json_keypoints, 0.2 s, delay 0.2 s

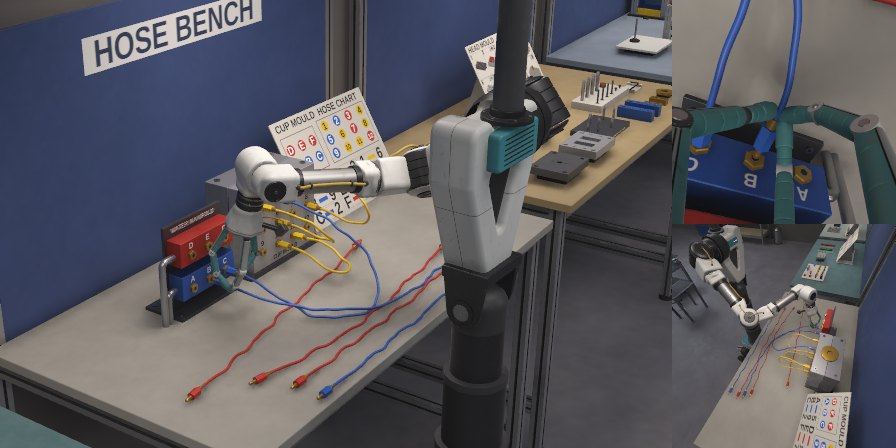R 624 -13 69, 22 10 -97, 4 99 11, 0, tips 0 -12 198, 1 0 199, -4 3 195. Base. Camera -831 1565 1159, 54 -74 -40, -80 -60 0
{"arm": {"points": [597.9, -25.1, 185.9, 623.5, -23.3, 68.3, 624.3, -3.4, 70.4], "thumb": [0.0, -12.4, 198.2], "index": [1.0, 0.3, 198.5], "middle": [-4.4, 3.0, 195.4]}, "base": [0.0, 0.0, 0.000]}

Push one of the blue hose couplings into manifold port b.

{"arm": {"points": [621.9, -25.1, 191.8, 646.8, -49.9, 71.3, 649.6, 23.2, 79.3], "thumb": [0.0, 22.5, 181.2], "index": [-41.9, -23.8, 168.5], "middle": [29.8, -17.1, 174.3]}}
